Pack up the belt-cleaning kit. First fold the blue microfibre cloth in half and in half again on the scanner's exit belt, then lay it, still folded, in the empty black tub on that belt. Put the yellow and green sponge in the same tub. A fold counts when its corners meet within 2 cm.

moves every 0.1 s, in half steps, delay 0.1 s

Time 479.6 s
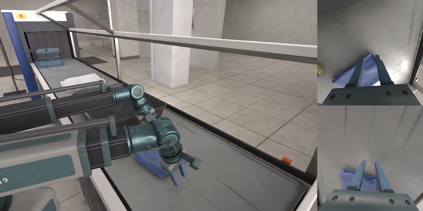C525 R512625367523594524435533432030e474566343 L491624429537593497584468543031e447566416

L500500500480470507500
L500502500480470510500
L500502500479472513500
L501500499484480512500
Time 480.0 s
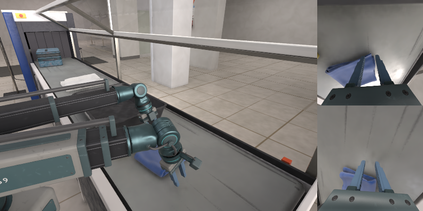C525 R512625367523594524435533432030e474566343 L492625429532594491574481565031e450566420

L499500499490486509500
hold
L499496499499498501500
hold
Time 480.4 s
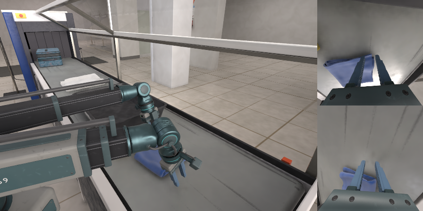C525 R512625367523594524435533432030e474566343 L492625429528595487569490572031e453566422

hold
L497504497505500512500
L497510497510500523500
L499510496511500528500
L497508497513500526500
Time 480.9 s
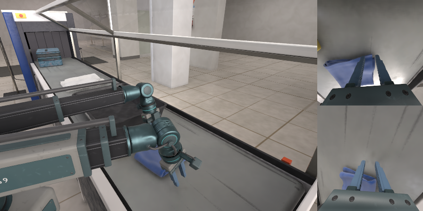C525 R512625367523594524435533432030e474566343 L492627429520597490569493572031e458566421

L497502497511502522500
L497500497506502516500
L499498499502500509500
hold
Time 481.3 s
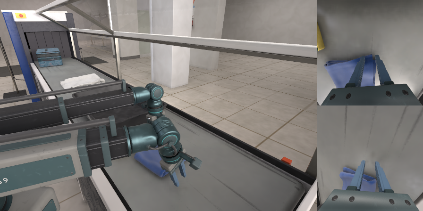C525 R512625367523594524435533432030e473566343 L491628428504600497570500571031e467566417

hold
hold
L499496499500500500492
hold
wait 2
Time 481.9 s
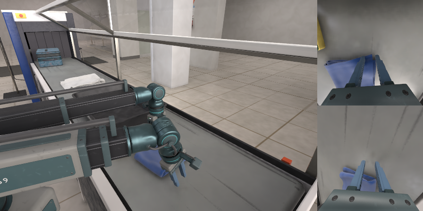C525 R512625367523594524435533432030e473566343 L492628428503600497570500571024e468566417

L499496499500500500492
hold
L497496500501500499493
hold
